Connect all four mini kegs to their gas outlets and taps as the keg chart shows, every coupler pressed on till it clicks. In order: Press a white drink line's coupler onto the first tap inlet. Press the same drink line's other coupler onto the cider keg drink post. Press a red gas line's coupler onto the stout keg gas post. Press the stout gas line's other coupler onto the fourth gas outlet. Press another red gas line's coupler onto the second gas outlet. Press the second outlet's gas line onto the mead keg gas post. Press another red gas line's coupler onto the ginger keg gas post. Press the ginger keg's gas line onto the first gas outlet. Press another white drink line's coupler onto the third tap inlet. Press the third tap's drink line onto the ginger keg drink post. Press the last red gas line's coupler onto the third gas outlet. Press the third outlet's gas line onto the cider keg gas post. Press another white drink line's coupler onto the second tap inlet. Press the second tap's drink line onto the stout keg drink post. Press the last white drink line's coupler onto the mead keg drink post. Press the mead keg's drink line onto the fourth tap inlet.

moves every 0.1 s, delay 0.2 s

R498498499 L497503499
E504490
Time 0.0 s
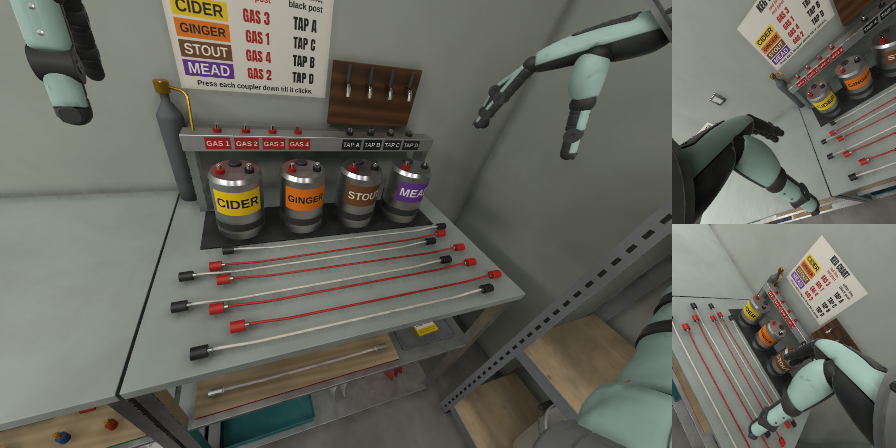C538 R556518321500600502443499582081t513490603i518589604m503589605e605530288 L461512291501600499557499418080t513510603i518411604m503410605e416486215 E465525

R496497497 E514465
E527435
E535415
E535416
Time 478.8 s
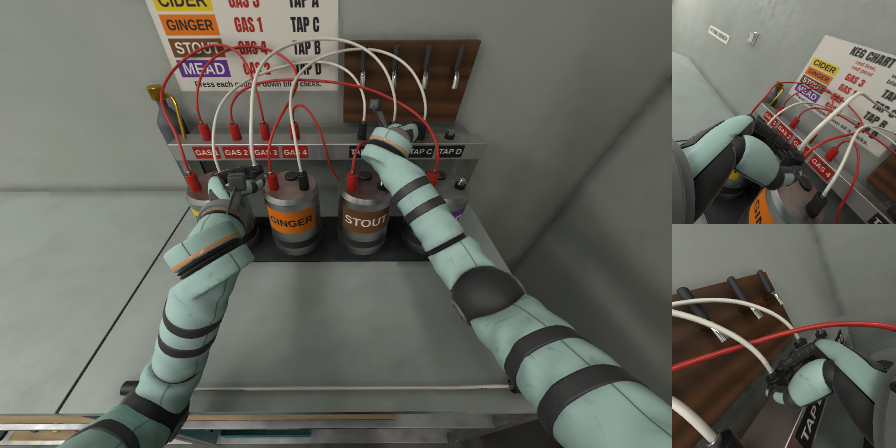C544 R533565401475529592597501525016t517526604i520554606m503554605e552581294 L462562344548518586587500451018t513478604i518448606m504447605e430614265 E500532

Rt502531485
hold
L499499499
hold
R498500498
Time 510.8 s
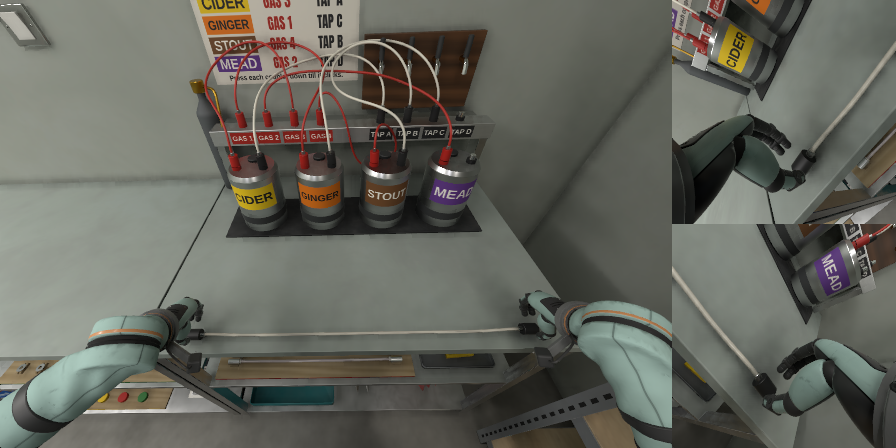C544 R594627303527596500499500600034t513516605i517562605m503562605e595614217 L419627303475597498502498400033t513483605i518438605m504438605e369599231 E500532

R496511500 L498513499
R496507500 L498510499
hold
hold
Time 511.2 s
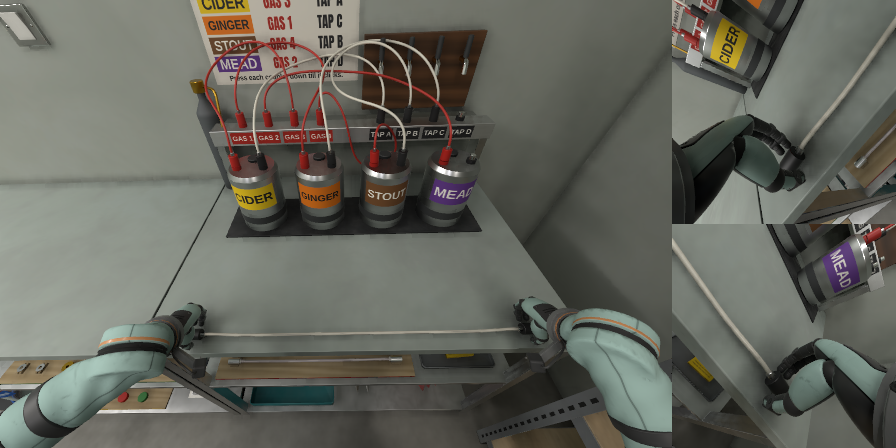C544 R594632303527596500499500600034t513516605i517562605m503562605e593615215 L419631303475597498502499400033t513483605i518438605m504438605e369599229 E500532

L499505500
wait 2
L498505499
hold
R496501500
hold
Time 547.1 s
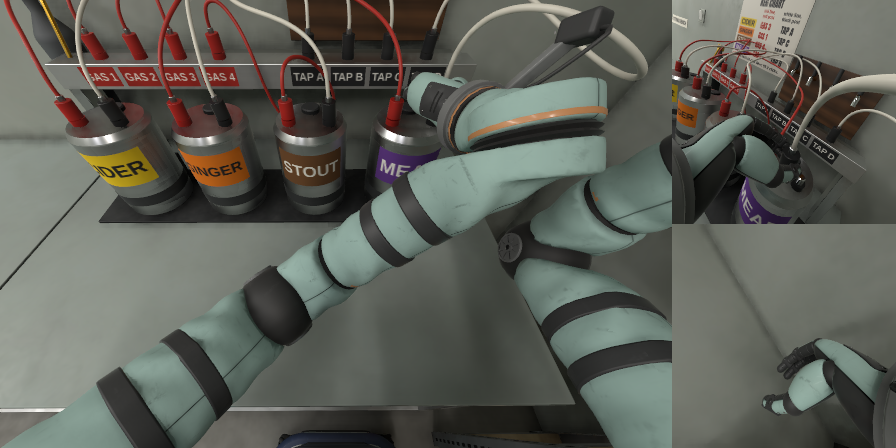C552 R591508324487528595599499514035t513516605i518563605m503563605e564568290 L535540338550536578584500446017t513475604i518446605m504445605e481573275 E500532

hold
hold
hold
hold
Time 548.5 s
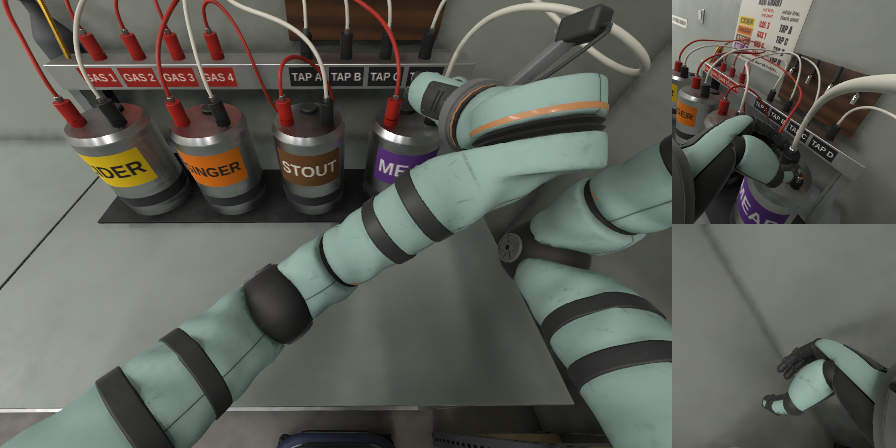C552 R591508324487528595599499514035t513516605i518563605m503563605e564568290 L535540339549538578585500447017t513475604i518446605m504445605e481570276 E500532

L505504510495499503500e499481507
L504504511496499503500
L503504512496499502500e499483506
L502504512
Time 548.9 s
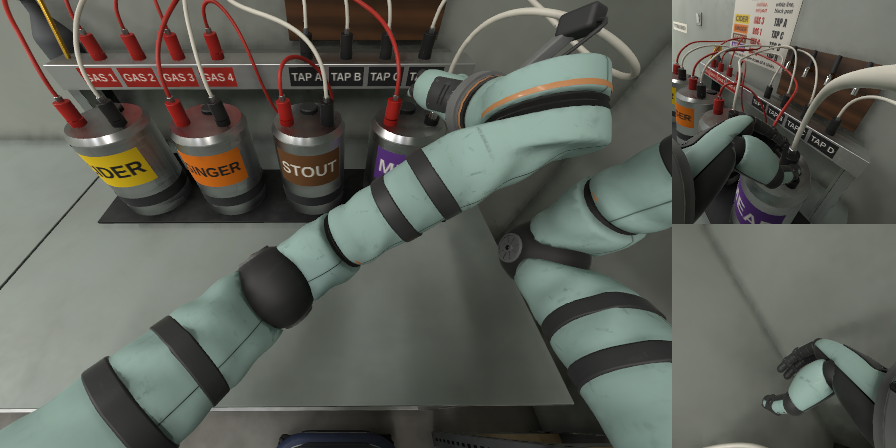C552 R591508324487528595599499514035t513516605i518563605m503563605e564569290 L538543345546545576586500448017t513475604i518446605m503445605e481563279 E500532

L501502510
L500501507
L499500504
L499499501
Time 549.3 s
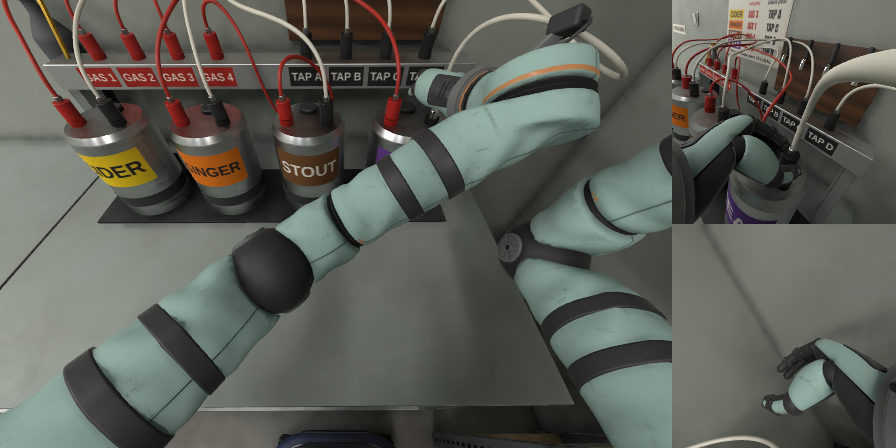C552 R591508324487528595599499514035t513516605i518563605m503563605e564568290 L539545350545548575586500449017t513475604i518446605m503445605e481559280 E500532

hold
hold
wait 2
L499500498499500501500
L499502498
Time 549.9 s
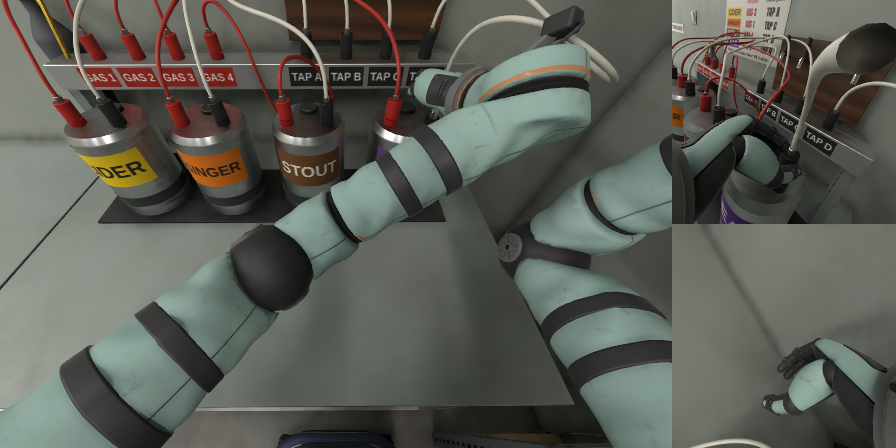C552 R591508324487528595599499514035t513516605i518563605m503563605e564568290 L539546351545548575586500449017t513475604i518446605m503445605e481559280 E500532

L499502498499500501500e498497502
L498502499
L498502499499500500500
L498502498
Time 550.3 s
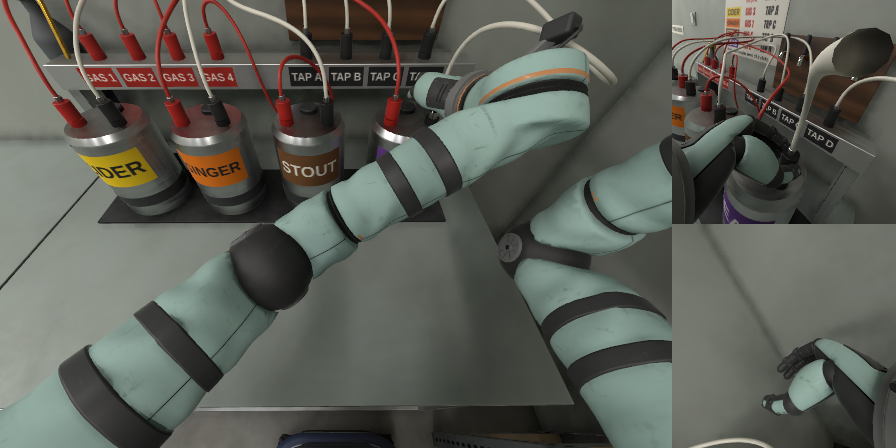C552 R591508324487528595599499514035t513516605i518563605m503563605e564568290 L539547351544550575586501449017t513475604i518446605m503445605e480559281 E500532

L499503497
L499503498
L498503499
L498504499
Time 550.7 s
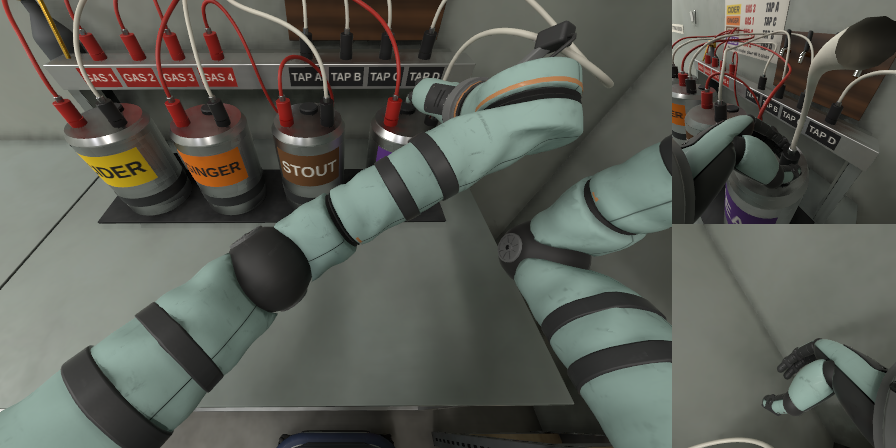C552 R591508324487528595599499514035t513516605i518563605m503563605e564568290 L539549351544550574586500449016t513475604i518446605m503445605e480560280 E500532

L499498499
hold
hold
hold
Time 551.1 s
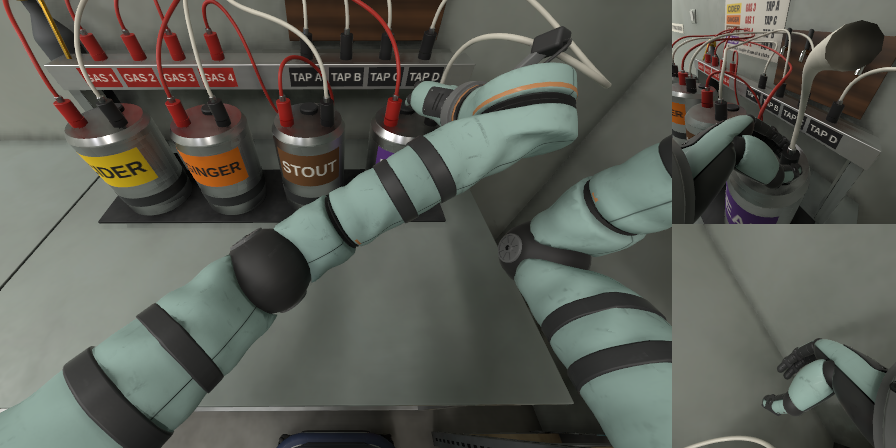C552 R591508324487528595599499514035t513516605i518563605m503563605e564568290 L539550351544550574586500449016t513475604i518446605m503446605e480560280 E500532

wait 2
Lt500483494i500512496m500506498
L499498499t502473489i499518493m500509497
L500499499t503469486i499521491m500511496
L500500499
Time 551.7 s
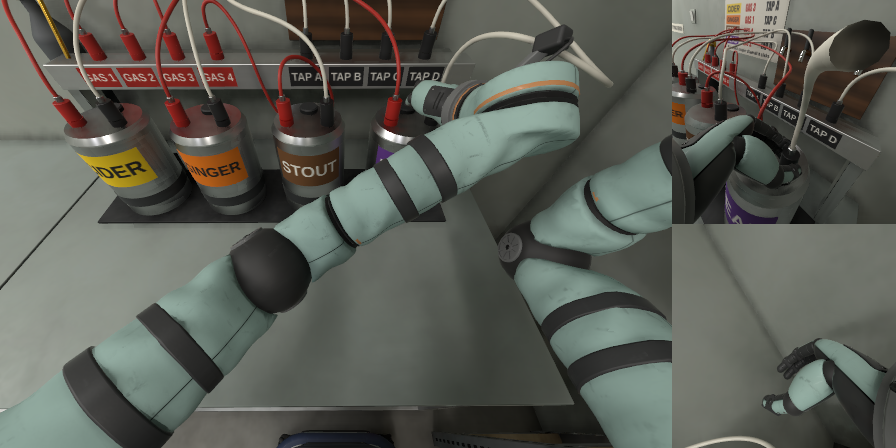C552 R591508324487528595599499514035t513516605i518563605m503563605e564568290 L539550351544550574586500449016t513475604i518446605m503446605e480560280 E500532

L499501499t503469485
L499502500
L499504500
L499505500
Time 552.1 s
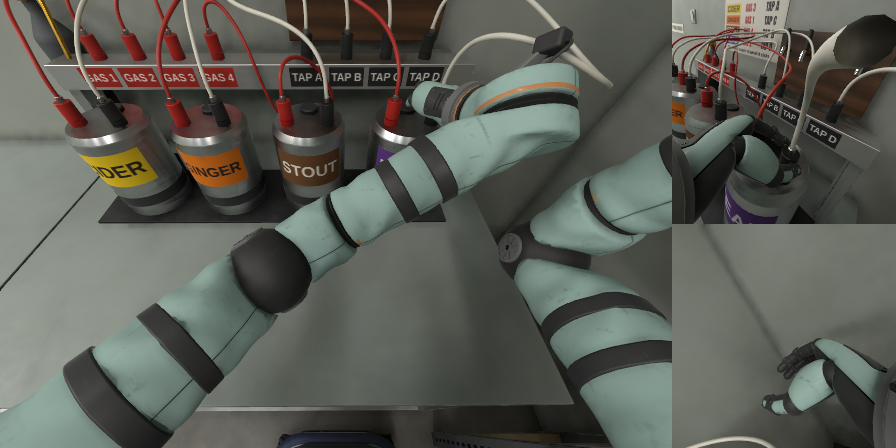C552 R591508324487528595599499514035t513516605i518563605m503563605e564568290 L539550351544550574586500449015t513474604i519447605m503446605e480561280 E500532

L500505501
L500506501
L500507500
L500507500
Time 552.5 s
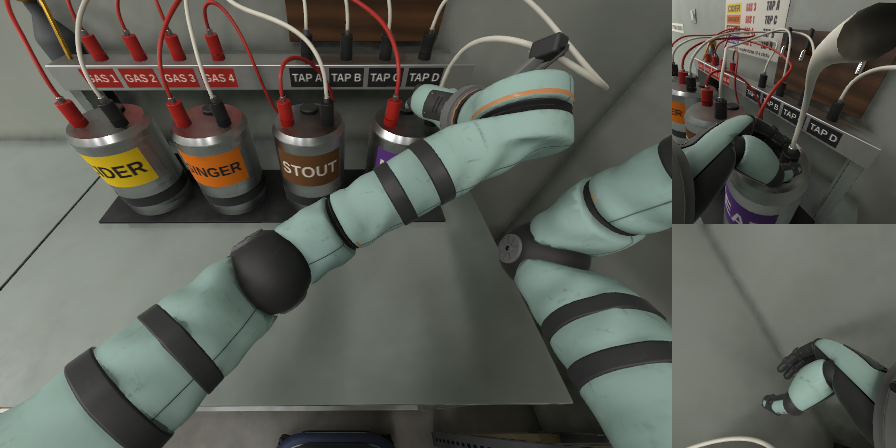C552 R591508325487528595599499514035t513516605i518563605m503563605e565569291 L539551351544550575586500449015t514474604i519446605m503446605e480561281 E500532

L499506500
L499507499
L499508500t502469485
R499499500 L499499500500500500500
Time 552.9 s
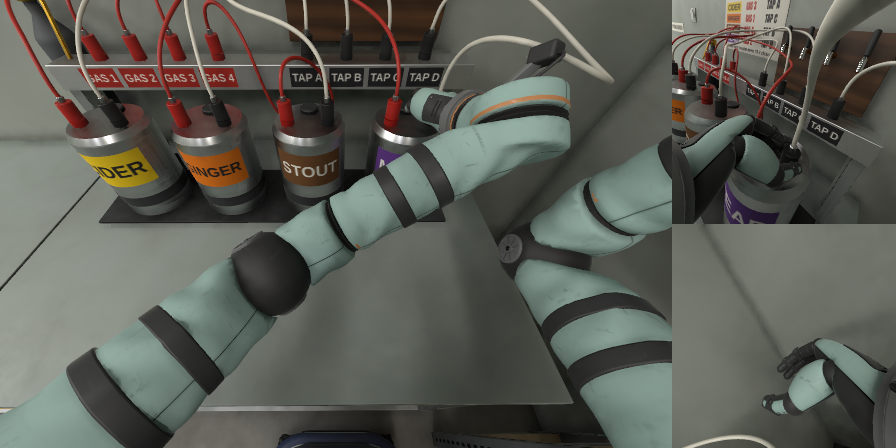C552 R591508325487528595599499514035t513516605i518563605m503563605e565569291 L539552351544550575586500449015t515474604i519446605m503446605e480562281 E500532

L499498500499500500500
hold
hold
hold
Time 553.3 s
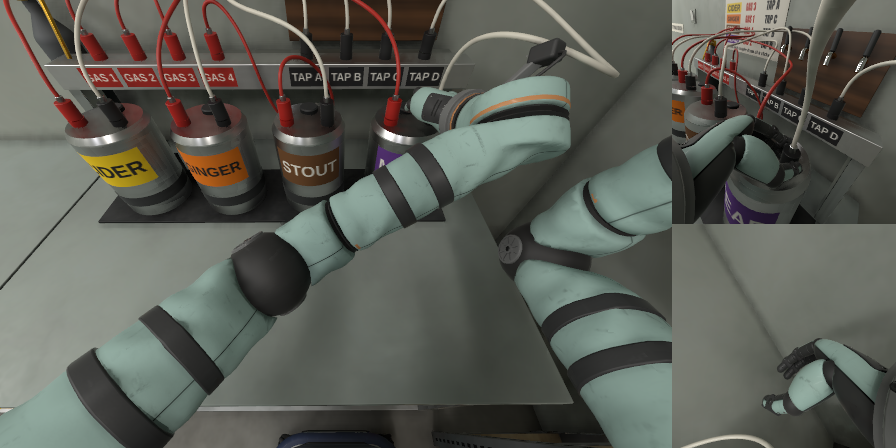C552 R591508325487528595599499514035t513516605i518563605m503563605e564569290 L539551351544550574586501449015t515474604i519446605m502446605e480562280 E500532

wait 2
L499499500
L499498500
hold
L499498500
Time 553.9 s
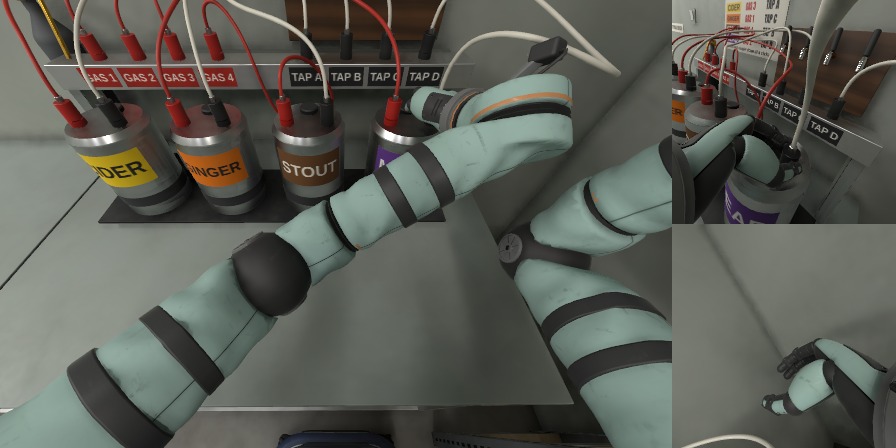C552 R591508324487528595599499514035t513516605i518563605m503563605e564568290 L539551351544550574586500449015t514474604i519446605m502446605e480562280 E500532

L499497500
Lt504469485m502512495
hold
hold
L499498499
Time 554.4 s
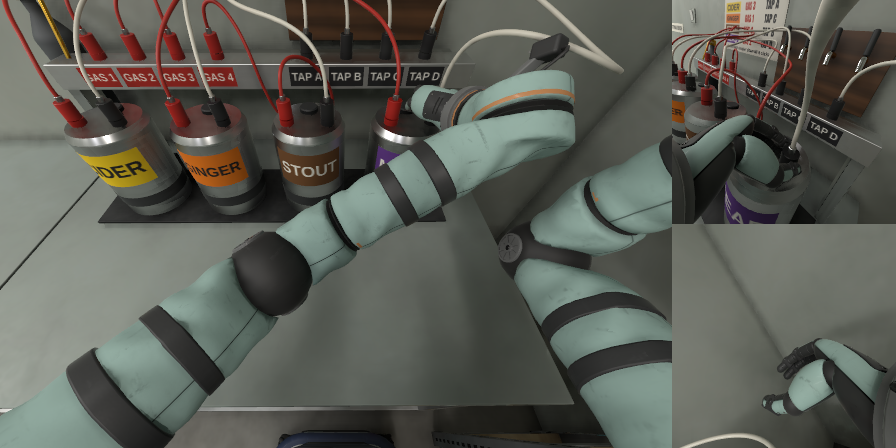C552 R591508324487528595599499514035t513516605i518563605m503563605e564568290 L539551351544551574586500449015t514474604i519446605m503446605e480561280 E500532

L499499498
hold
Lt505469484m500512495
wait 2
Lt502483494i498511496m501506498
Lt499500500i500501500m501500500
Lt500501500i500499500m501499500
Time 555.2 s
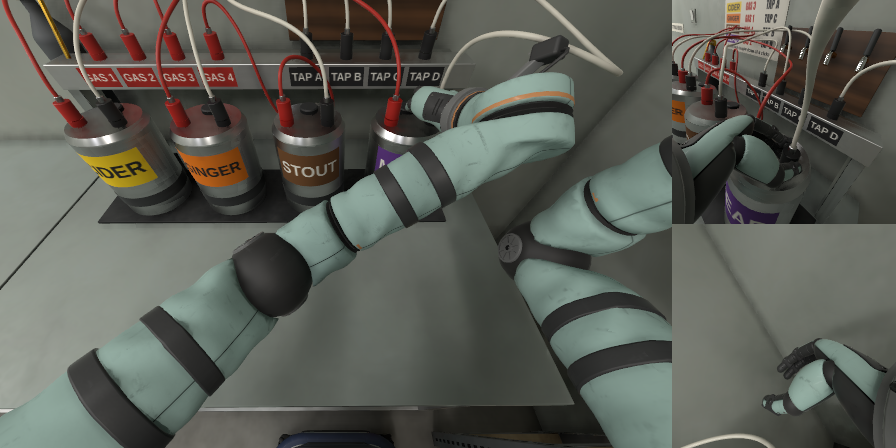C552 R591508324487528595599499514035t513516605i518563605m503563605e564568290 L539551350544550574586500449017t515475604i519445605m503445605e480562280 E500532

Lt500501500i501499500m500499500
Lt500501500i500499500m500498500
Lt500502500i500498500m500498500
Lt499508500i499493500m500493500
hold
Lt499505500i499496500m500497500
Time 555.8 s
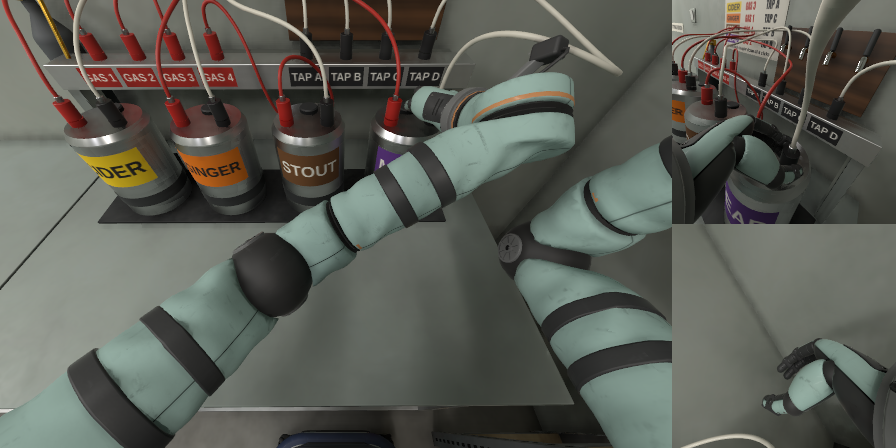C552 R591508324487528595599499514035t513516605i518563605m503563605e564568290 L539551350544550574586500449025t514478604i519441605m503441605e480562280 E500532

Li499500500
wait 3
Lt499500500
hold
hold
L498495495
L496492490
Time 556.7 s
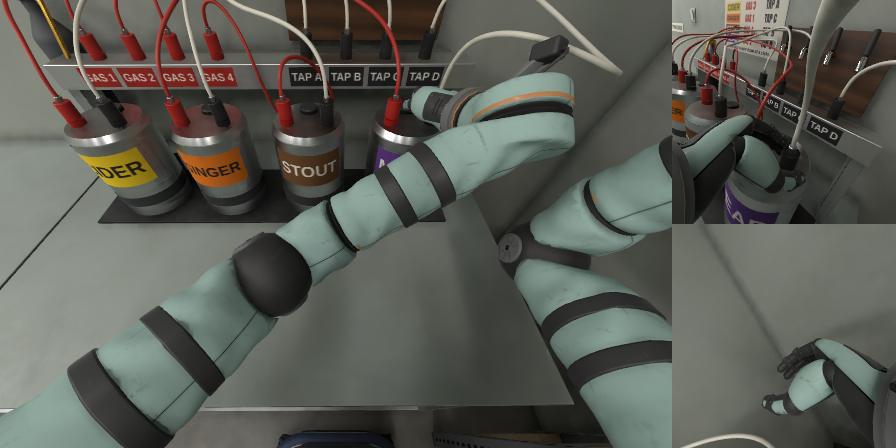C552 R591508324487528595599499514035t513516605i518563605m503563605e564568290 L539551350544550574586500449033t513484604i518438605m503438605e480562280 E500532

L492489485
L489487481
L486488480
L483489480501499499500e494513499
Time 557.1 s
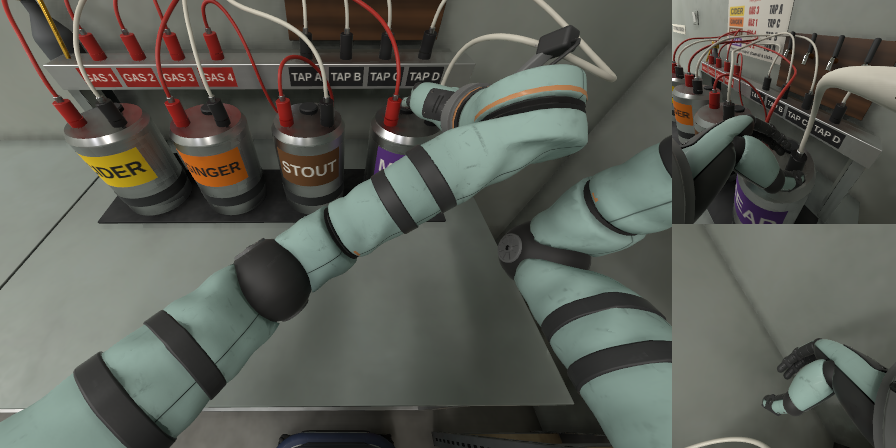C552 R591508324487528595599499514035t513516605i518563605m503563605e564568290 L536547345544550574586500449033t513484604i518438605m503438605e480566279 E500532

L479490481503499498500
L476492482503499498500
L474493483503499498500
L474493483503499498500e488516499
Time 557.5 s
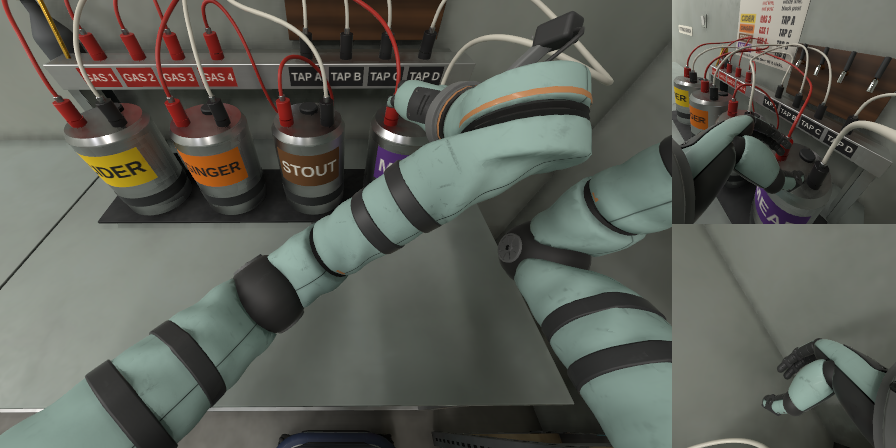C552 R591508324487528595599499514035t513516605i518563605m503563605e564568290 L528543337545547576586499449033t513484604i518438605m503438605e477573277 E500532

L474495486503498498500
L477498490503499499500
L483499493502499499500e489508502
L489498495
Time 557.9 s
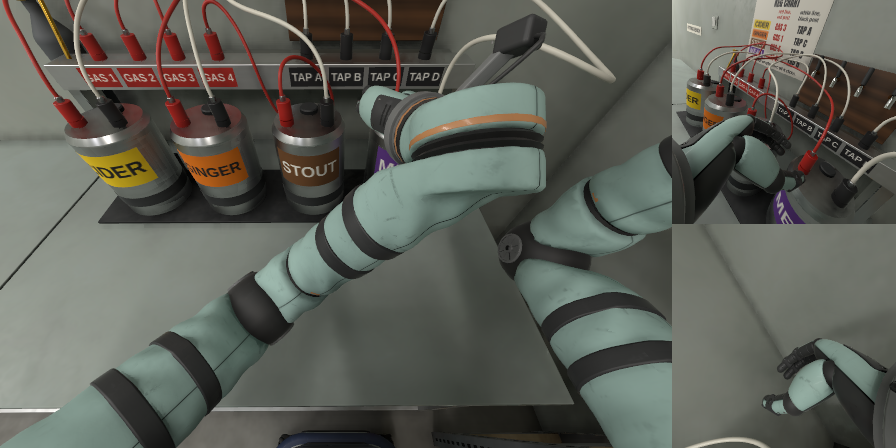C552 R591508324487528595599499514035t513516605i518563605m503563605e564569290 L517542331546542579587499450033t513484604i518438605m503438605e473580277 E500532

L494498497
hold
hold
R499497498 L499498499
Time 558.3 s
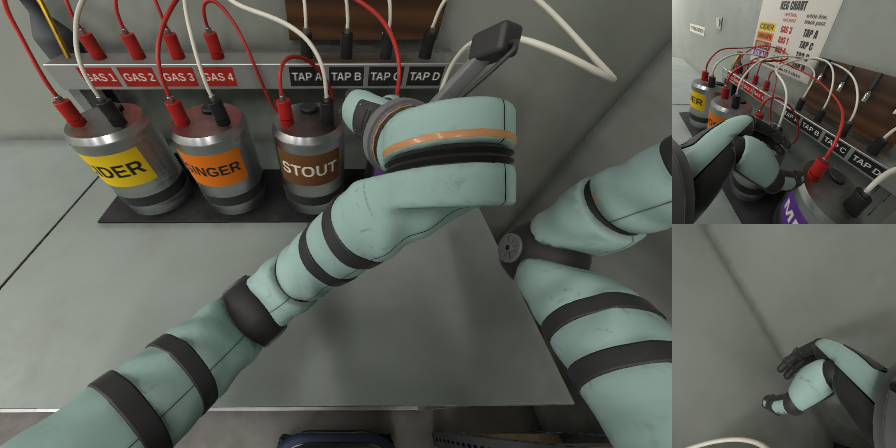C552 R591508324487528595599499514035t513516605i518563605m503563605e564568290 L514542330545541579587499451033t513484604i518438605m503438605e471582277 E500532

R499491497e485493499 L499492497501500500500e496493500
R498482496501500500500e468481496 L499483496e494482498
R497474494e464473491 L498475495501500500500e493474495
R498471495e466468489 L499472495e493470495
R499473498e471470488 L500473498e493470496
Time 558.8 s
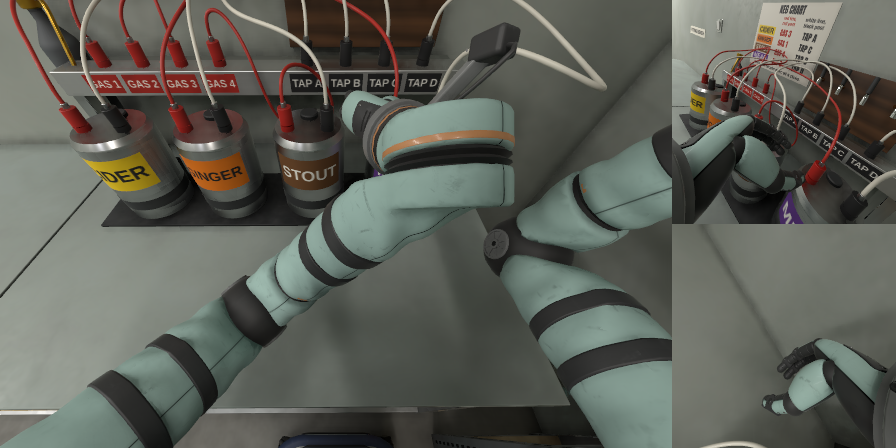C550 R591508326486527595599499514035t513516605i518563605m503563605e553564291 L514542332545540580587500451033t513484604i518438605m503438605e470580278 E500532

R499479501e479477487 L499479500e492473495
R499482502e483480486 L499482501e490475495
R499482501e482478486 L499481501e490474495
R499481500e479475486 L499481500e491474495
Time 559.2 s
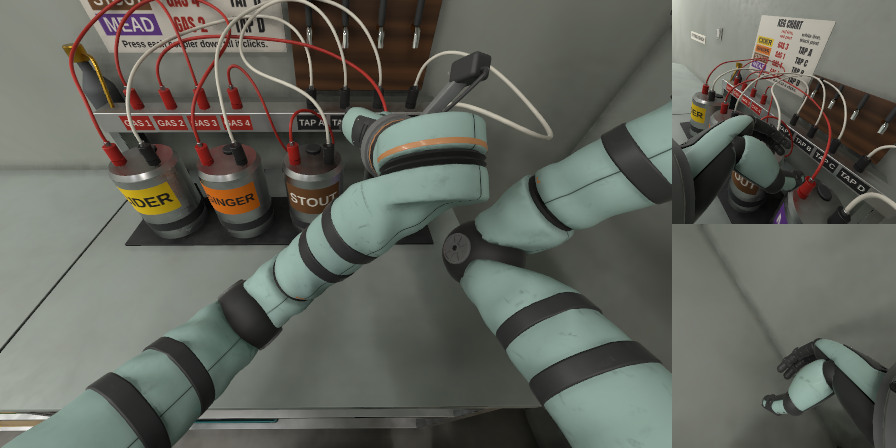C547 R591510334486527595599499514035t513516605i518563605m503563605e542564294 L514545339545540580587500451033t513484604i518438605m503438605e468581283 E500532

R499484501e478475485 L499485500e490476495
R498492502e480482486 L499492500499500500500e490482496
R498499502499500500500e485491492 L498499501
hold
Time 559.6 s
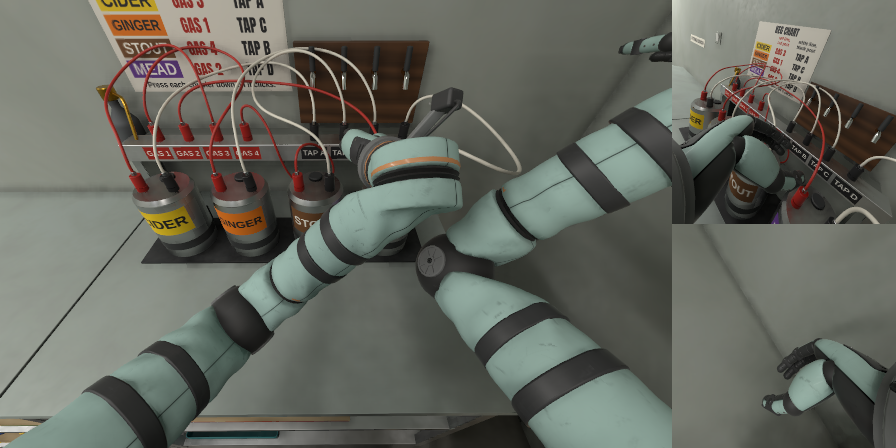C543 R592516341486527595599499514035t513516605i518563605m503563605e532565295 L514550347545540580587500451033t513484604i518438605m503438605e465583288 E500532

hold
hold
hold
R499496496 B498502500
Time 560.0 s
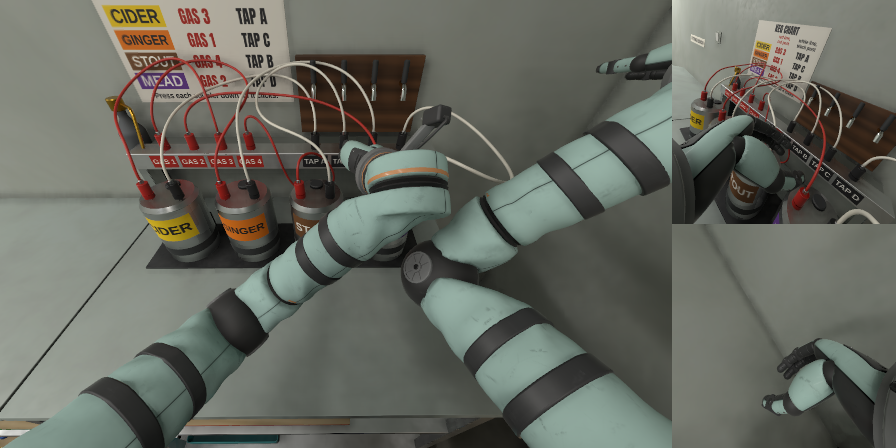C543 R591518343486528595599500514035t513516605i518563605m503563605e531565294 L514552348545541579587499451033t513484604i518438605m503438605e464584288 E500532

B492511500
B484523500
B477533500
B471541500
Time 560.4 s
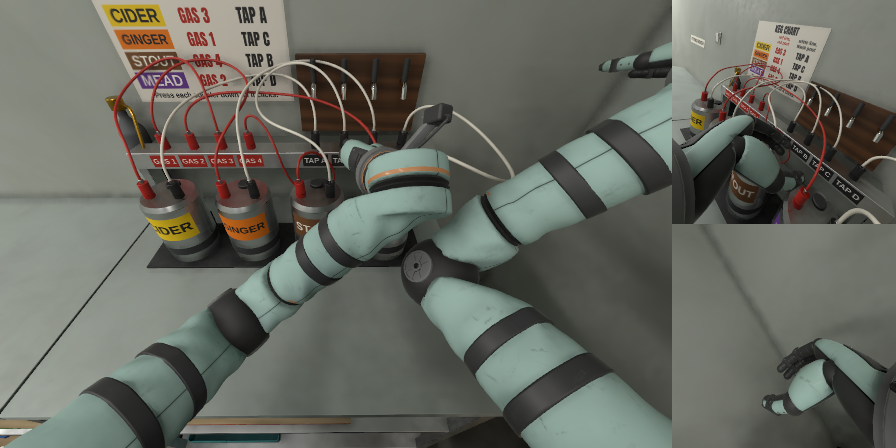C544 R591519342486528595599500514035t513516605i518563605m503563605e526565292 L514552347545541579587500451033t513484604i518438605m503438605e460584286 E500532

B467545500
B467545500
B470542500
B476535500
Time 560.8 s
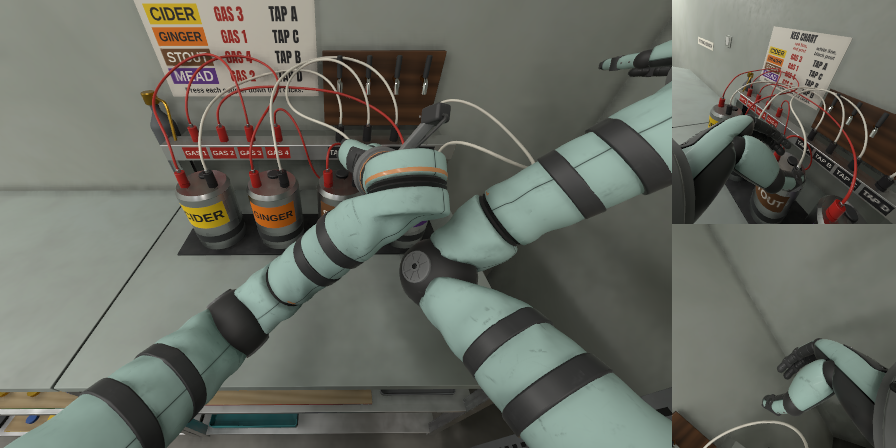C543 R591517342487527595599499514035t513516605i518563605m503563605e529565293 L514551348545540580587499451033t513484604i518438605m503438605e462584287 E500532

B483524501
B491515500
R491498500500500499500
hold
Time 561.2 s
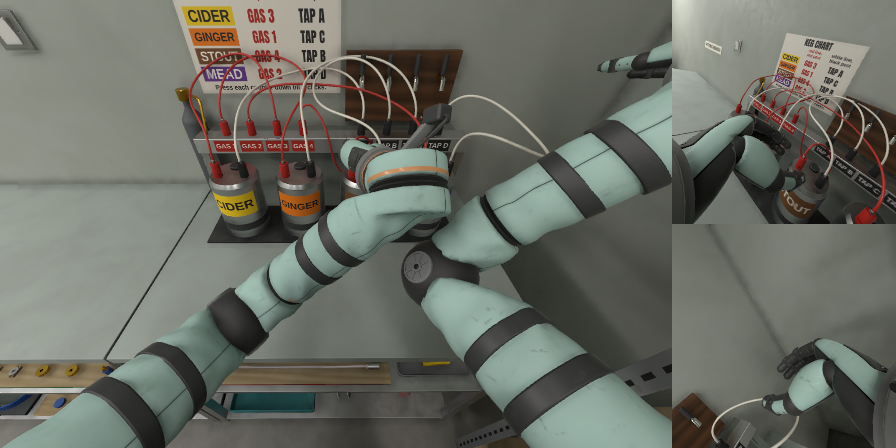C543 R590519343486528595599501514035t513516605i518563605m503563605e524566295 L512552348545541579587501451033t513484604i518438605m503438605e457585289 E500532

hold
L493500497
hold
hold
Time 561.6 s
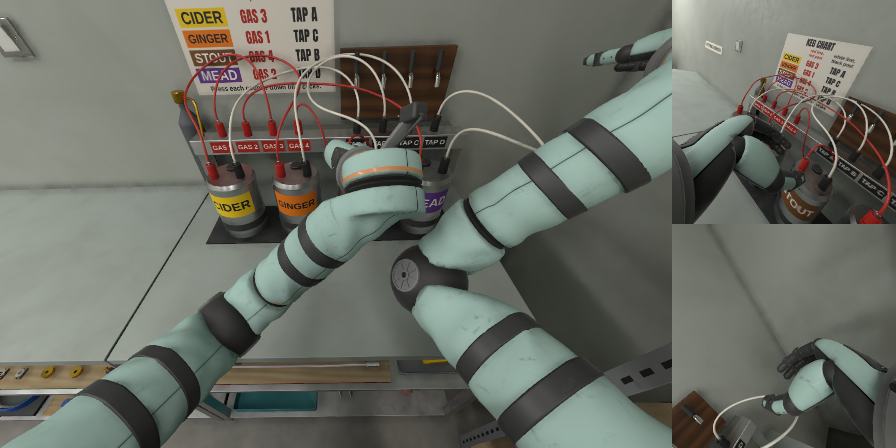C543 R584518342487528595599499514035t513516605i518563605m503563605e520567292 L507552348545541579587499451033t513484604i518438605m503438605e453587288 E500532

hold
hold
hold
R498503497501500500500t500499500i500501500m500501500 L492502497501500500500t500501500i500498500m500499500
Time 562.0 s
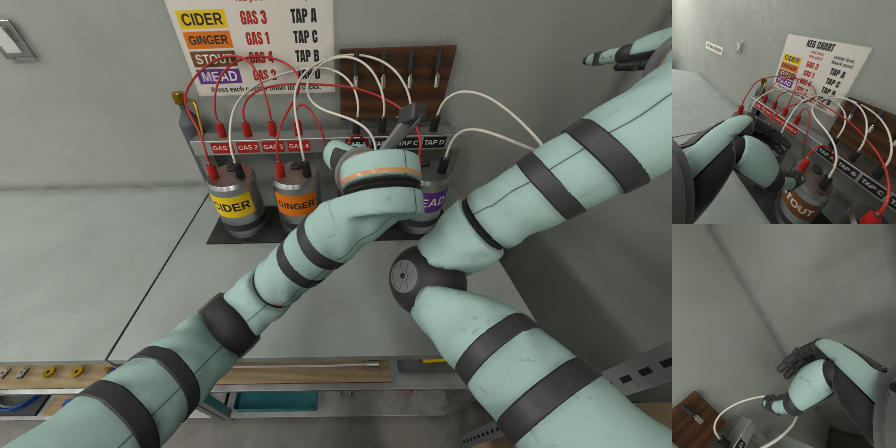C543 R584518342487527595599500514035t513516605i518563605m503563605e518567293 L506552348545541580587500451033t513484604i518438605m503438605e452587288 E500532

R499507497t500493500i500507500m500507500e521508506 L487504495501499500500t500507500i500493500m500493500
R496511498t500488500i500512500m500512500e524515506 L481506495t500512500i500488500m500488500
R495515499499500500500t500484500i500516500m500516500e525520504 L475509494500499499500t500516500i500484500m500484500e506509492
R493518500t500482499i500517500m500517500e525523501 L471512494501498499500t500518500i500482500m500483500e506515488
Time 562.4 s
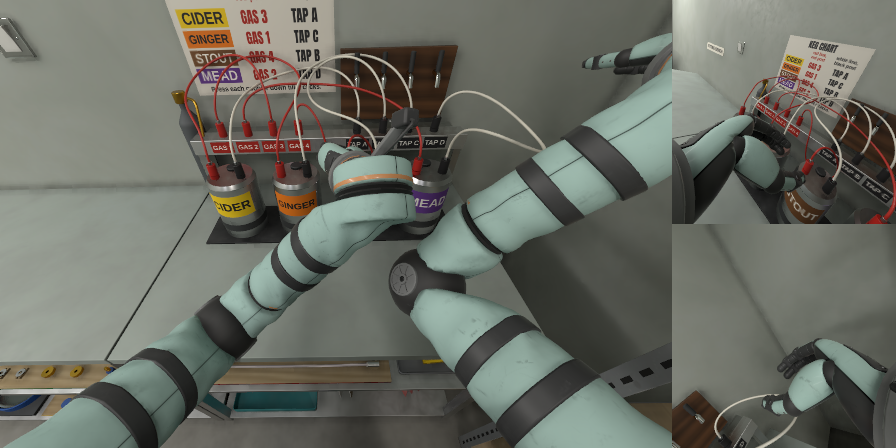C543 R584519341487526596599500514042t513513605i518567605m503567605e520571292 L503553347544540580588501452040t512487604i518434606m503434605e449591287 E500532

R493519500t500484498i500515499m500516500e524524499 L469512494501498499500t500517499i500487499m500484500
R493521500499499500500m500510500e524525498 L467512494501498499500i500491498
R493520500e524525497 L466510495501498499500
R493520500e525525495 L466510495500497499500
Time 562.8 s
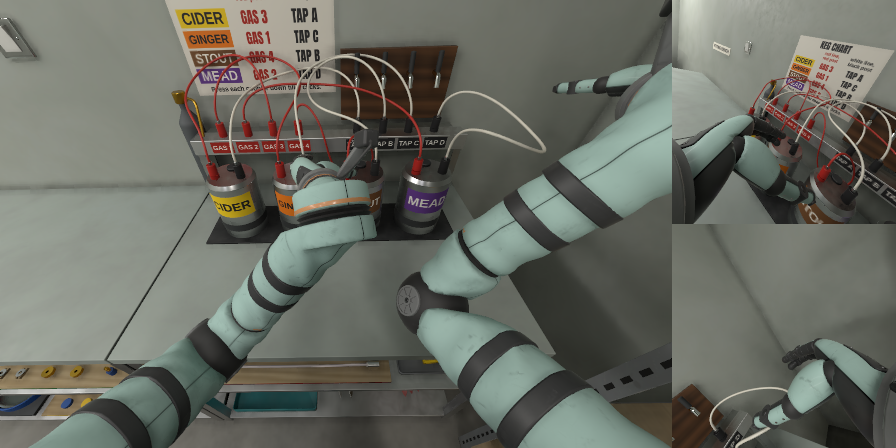C543 R582527341486527595599500514081t513493604i518588605m503587605e524582290 L490557344543538582588500453080t512508604i518415605m503414606e442600282 E500532

R494520500500499499500e525526494 L467510496500497499500
R494520499e526525493 L467511496501498499500
R493520499499499500500e526524492 L466513496501498499500
R492519499e526523490 L465513496501498499500
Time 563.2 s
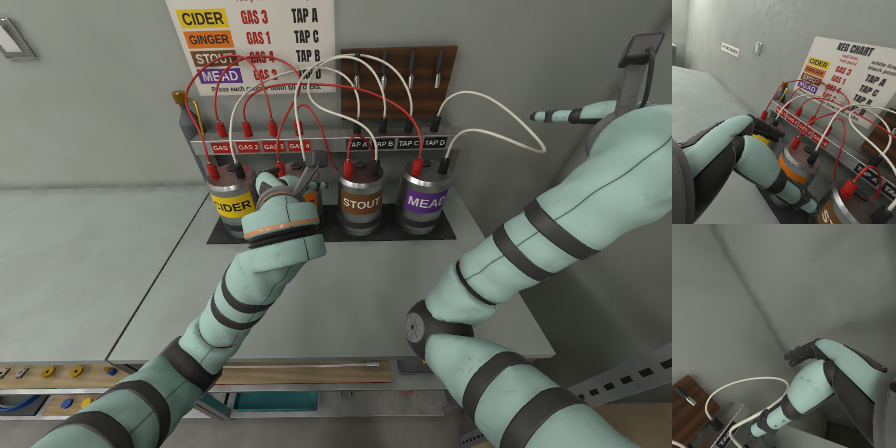C543 R580536341486527595599499515081t513490603i518589604m503589605e529593285 L476561342541537584590500456080t512511603i518414605m503411606e431606278 E500532

R493519499e527524488 L465512495501498498500e496508490
R493520499500499500500e528524486 L464512494500498498500e505513486
R493521499e528524484 L465513494500497499500e507514485
R493522498499499500500e528523483 L465513495e507512485
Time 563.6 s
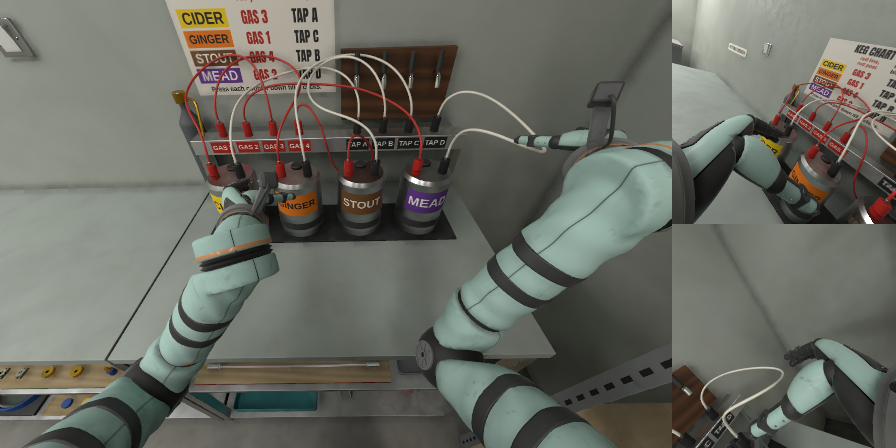C543 R578545340485527595599500516081t513490603i518589604m503589605e535603279 L462566340539534585591499458080t512511603i518414605m503411606e421612270 E500532

R493521497e528521483 L465512496501497500500
R493519497499498499500e529519482 L465513496501496500500e500507490
R493518498e530517482 L466514495500497499500e506508488
R493519498499499500500e530516481 L467513495500497499500
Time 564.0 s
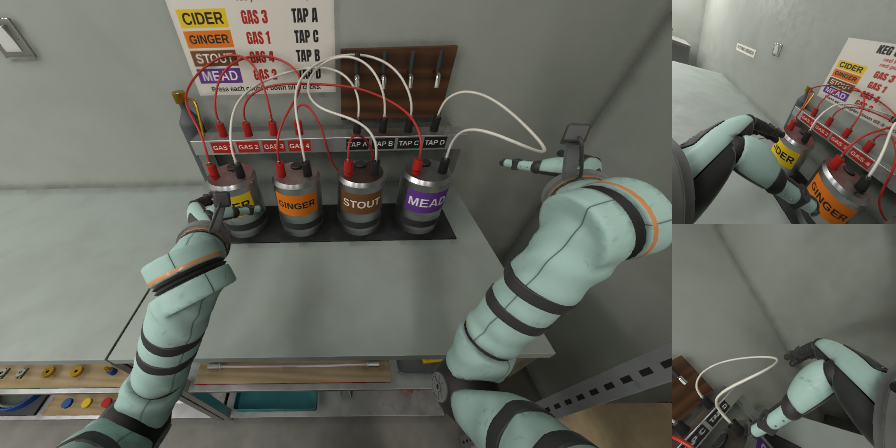C543 R576553339484528595599500517081t513489603i518589604m503589605e542612271 L447570338536533587592499462080t512511603i518414605m503411606e414618260 E500532

R493519497498499500500e531515479 L466512496500496500500
R491520496e531514477 L465512497499497500500
R490520496499499500500e530514475 L466512496499497500500
R491520496499499500500e531512476 L466512496500496500500
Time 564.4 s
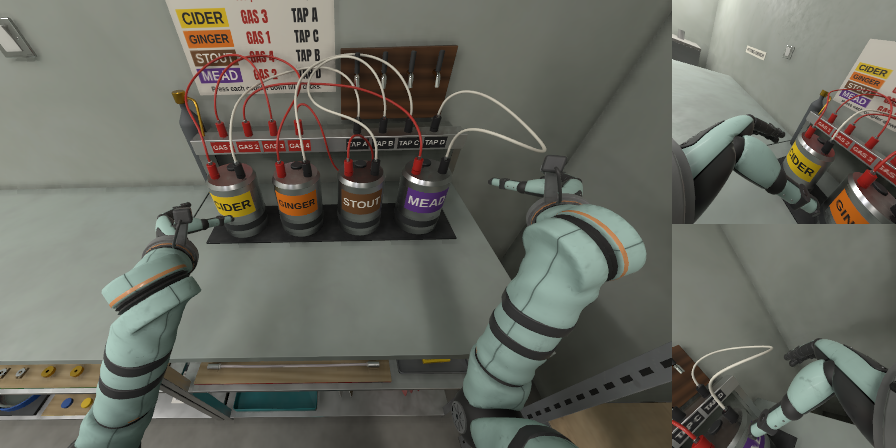C543 R574562338483530594598499518081t513489603i518589604m503589605e550618263 L433575336532533589594499466080t512511603i518414605m503411606e405619251 E500532

R493519497499498500500e533510477 L467512497
R493517497e532507478 L470512498500497500500
R493515497499499499500e530505480 L473511498
R494511498 L479509498500498500500
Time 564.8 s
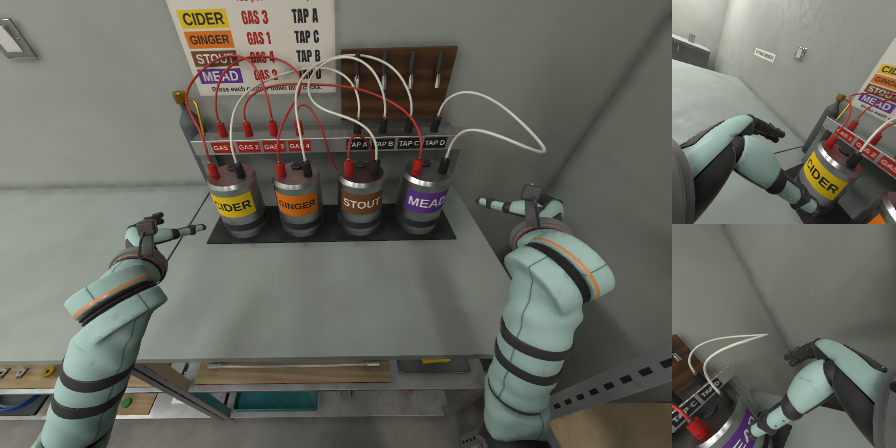C543 R571570336481530593598500520081t513489603i518589604m503589605e558622255 L419579335529534590595499470080t512511603i518414605m503411606e395618242 E500532

R495507499499499500500 L486507498
R496504500 L492504499
hold
hold
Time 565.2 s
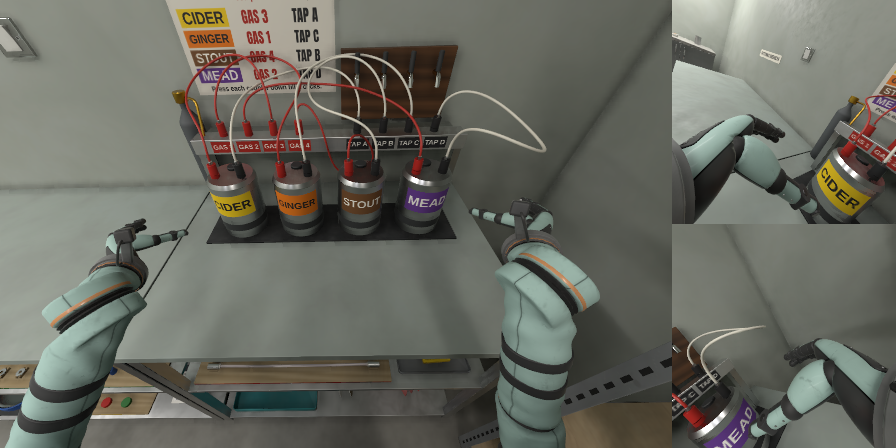C543 R570573336481531593598500521081t513489603i518589604m503589605e561623252 L412582334527533590596499472080t512511603i518414605m503411606e392617237 E500532

hold
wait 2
R497502500e516500491 L497504500
R496503500 L496506500
R496503500
